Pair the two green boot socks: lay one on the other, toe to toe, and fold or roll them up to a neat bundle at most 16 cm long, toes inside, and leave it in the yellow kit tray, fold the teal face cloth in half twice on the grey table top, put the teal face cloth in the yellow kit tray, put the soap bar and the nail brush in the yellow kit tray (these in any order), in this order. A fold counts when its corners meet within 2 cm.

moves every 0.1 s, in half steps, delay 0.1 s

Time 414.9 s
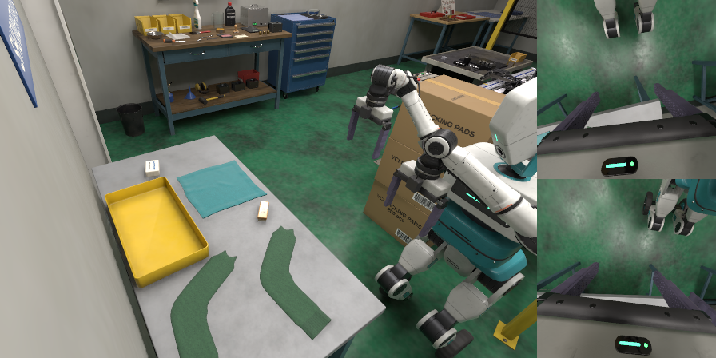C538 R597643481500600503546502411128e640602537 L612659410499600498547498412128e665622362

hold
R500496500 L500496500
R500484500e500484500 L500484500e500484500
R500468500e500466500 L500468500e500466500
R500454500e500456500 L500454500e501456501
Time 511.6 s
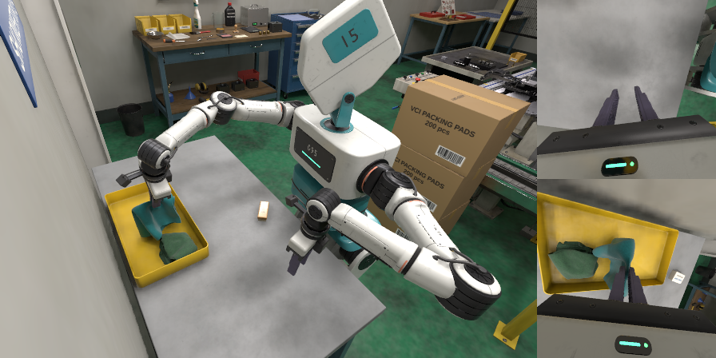C538 R415670425477594527447465577009e467607471 L527679372492599509564498577037e596619323

R466536551486500491500
R466536551486502491500
R466538548487502493500
R467542546487500493500
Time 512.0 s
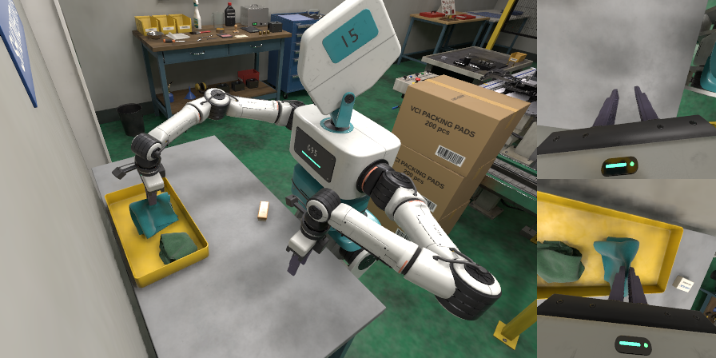C538 R407678436482597517446476581009e461610485 L527679372492599509564498577037e596619323

R469544548489500494500
R470544546490502493500
R471544542492500494500
R474546539493500496500
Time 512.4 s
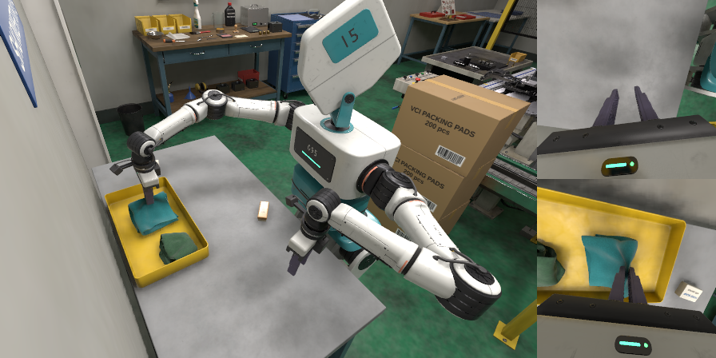C538 R400688446487599510445485582009e458615495 L527679372492599509564498577037e596619323

R476546538494500497500
R479542532
R486526520
R496510507
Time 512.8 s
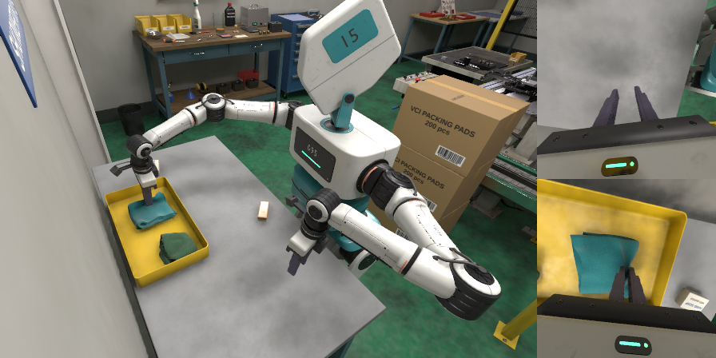C538 R395698454489599507445488582009e456621501 L527679372492599509564498577037e596619323

hold
hold
R499504504487500493500
R497504508476500484500
R494506511472500480500
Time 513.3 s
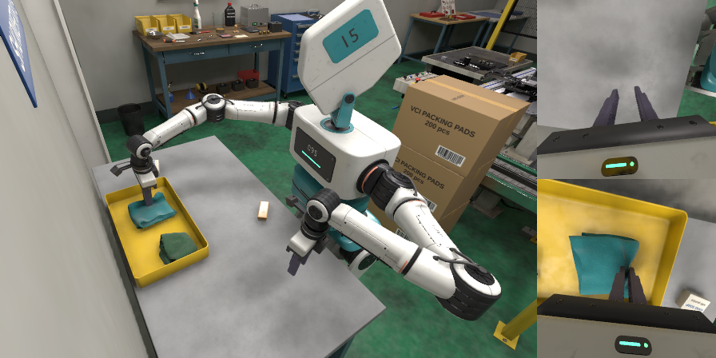C538 R395698454491599504444492583009e456622502 L527679372492599509564498577037e596619323

R494508508473500481500
R496508507475500483500
R497510506476500484500
hold
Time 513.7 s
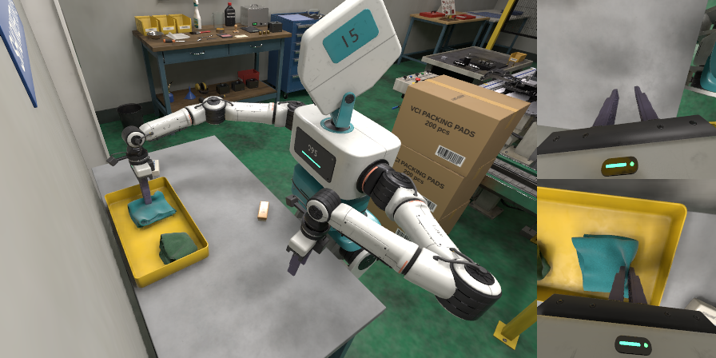C538 R393699456504599484445516582009e456626506 L527679372492599509564498577037e596619323

R499508501496500496500
hold
hold
hold
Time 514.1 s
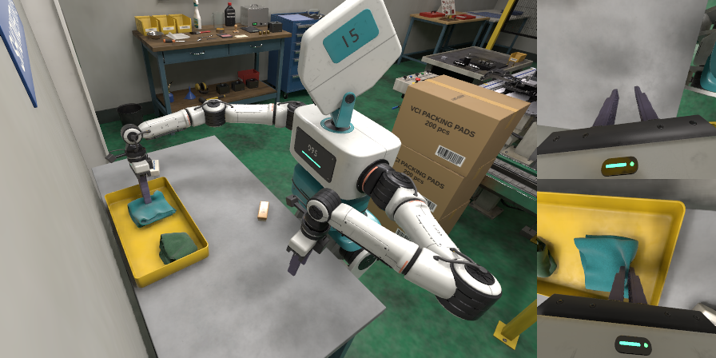C538 R393699457509597477446524581009e456628505 L527679372492599509564498577037e596619323

R504486493
R509462483499500499500
R514442472496500499500
R520430466493500496500
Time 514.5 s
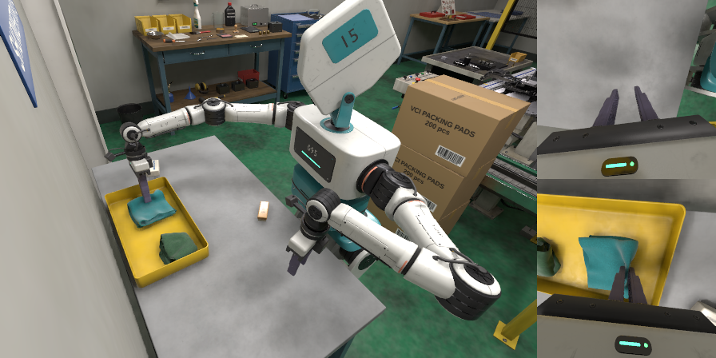C538 R394696455509597477446524581009e456626505 L527679372492599509564498577037e596619323

R526430463493500493500
R527434459492500494500
R529438455490500493500
R531442455490500493500e503472492
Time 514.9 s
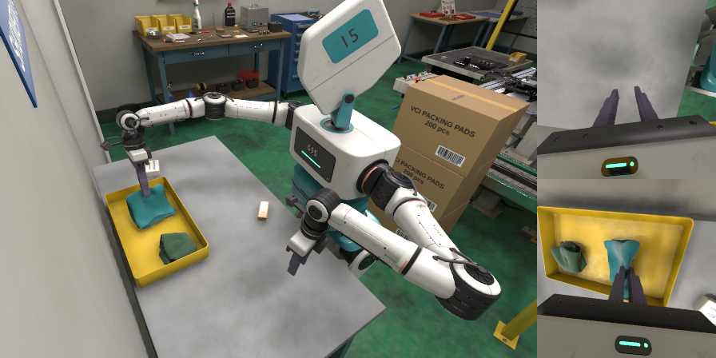C538 R399681447512595472447529579009e456620505 L527679372492599509564498577037e596619323

R533450451490500493500
R534458449492500494500
R534470446492500494500
R536478445492500494500
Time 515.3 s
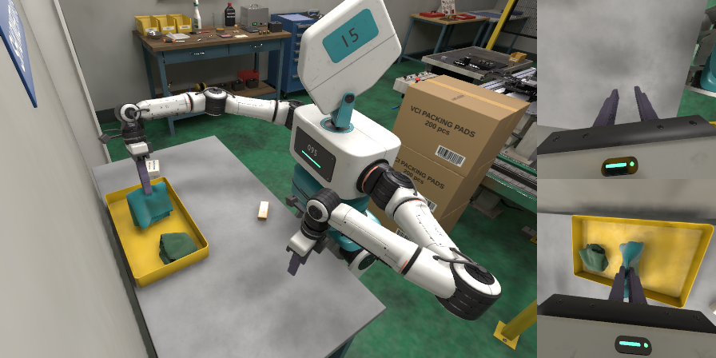C538 R406670437516593467449537577009e457615503 L527679372492599509564498577037e596619323

R539482445492500494500
R536482448493500496500
R521488468
R509496489497500497500
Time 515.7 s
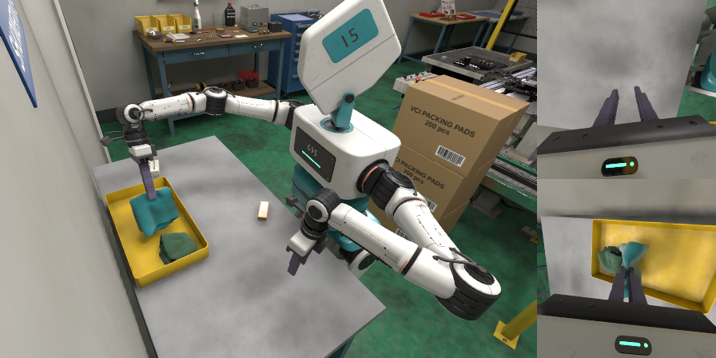C538 R414666425519591462450542576009e457614501 L527679372492599509564498577037e596619323

hold
hold
hold
hold
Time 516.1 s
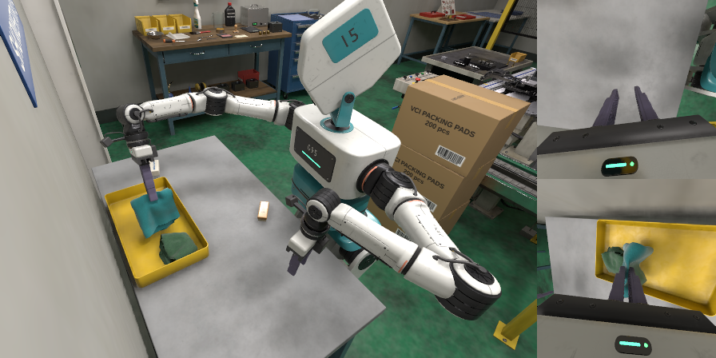C538 R415665424520590461450543575009e457614500 L527679372492599509564498577037e596619323

hold
hold
hold
hold
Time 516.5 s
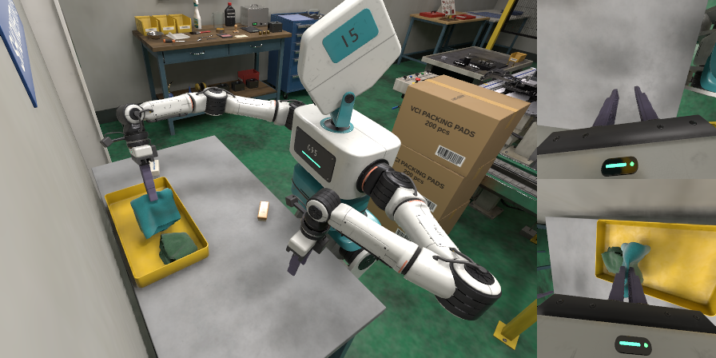C538 R415665424520590461450543575009e457614500 L527679372492599509564498577037e596619323

hold
hold
hold
hold
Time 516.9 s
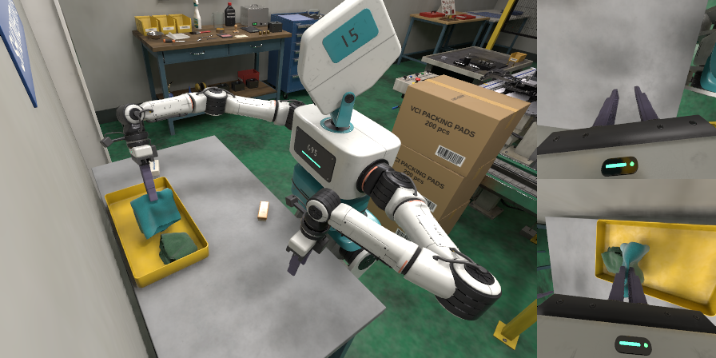C538 R415665424520590461450543575009e457614500 L527679372492599509564498577037e596619323

hold
hold
hold
hold
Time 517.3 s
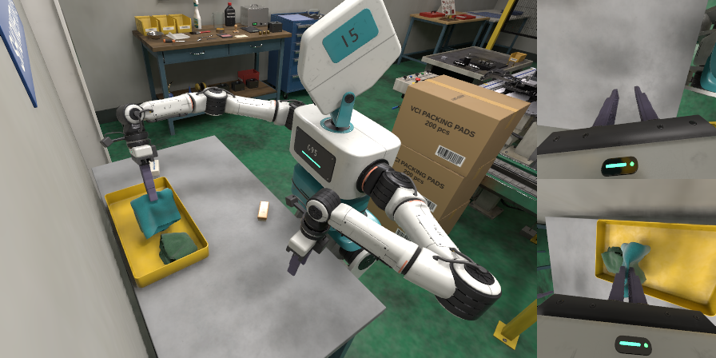C538 R415665424520590461450543575009e457614500 L527679372492599509564498577037e596619323

R496520504500500500500
R491540511501498501500
R481544527503500503500
R471536539504500504500
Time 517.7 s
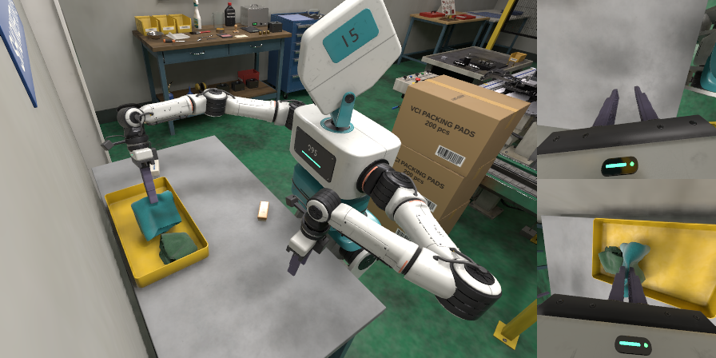C538 R414670425519590462449542575009e457616501 L527679372492599509564498577037e596619323

R466536554507500504500
R461538558507500504500
R461540558508500506500
R463542556510500507500
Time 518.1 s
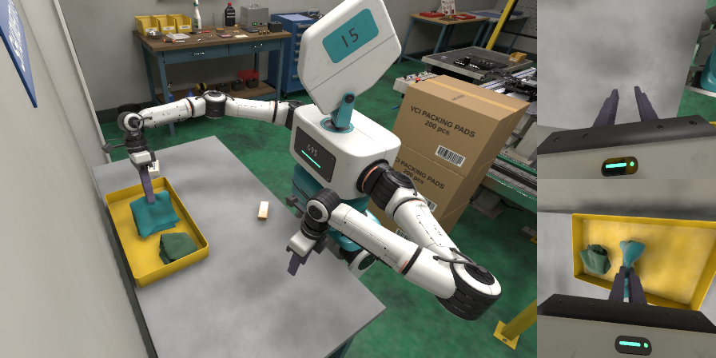C538 R407678436516593466448537577009e456619504 L527679372492599509564498577037e596619323

R464544555510500507500
R464548555510500507500
R467550549510500507500
R470550541510500507500
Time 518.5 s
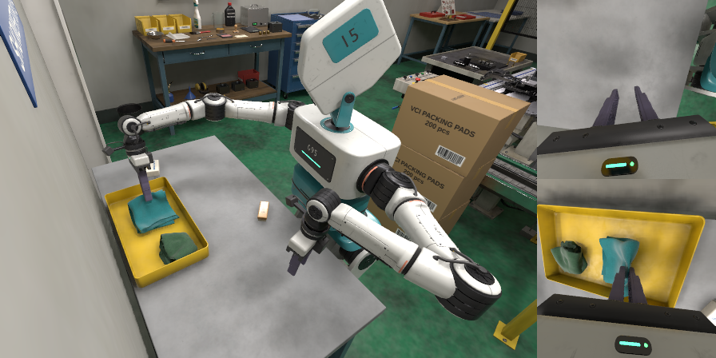C538 R399688448512595473447529579008e456623505 L527679372492599509564498577037e596619323

R476550532511500506500
R483546525510500507500
R491528514
hold
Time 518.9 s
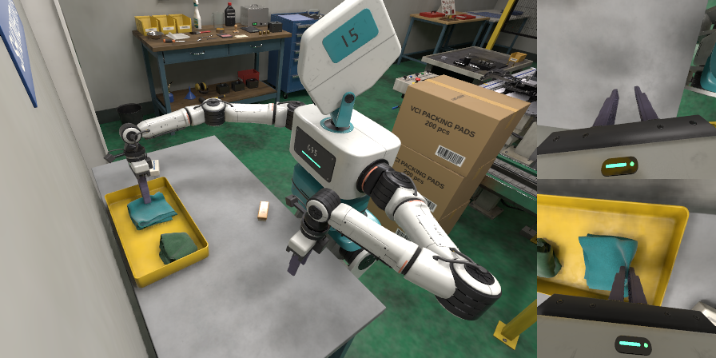C538 R394698455508598479445521581008e456627504 L527679372492599509564498577037e596619323

hold
R499504501
R497504503503500500515
R496504507
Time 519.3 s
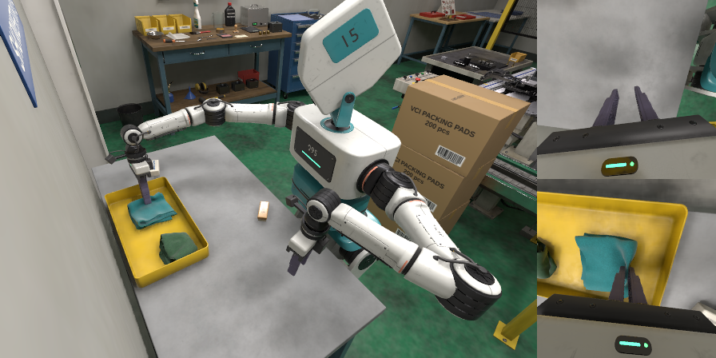C538 R393699456507598480445521581009e456627505 L527679372492599509564498577037e596619323

R493504510503500500528
R491504514
R491502514501500501532
R491500511
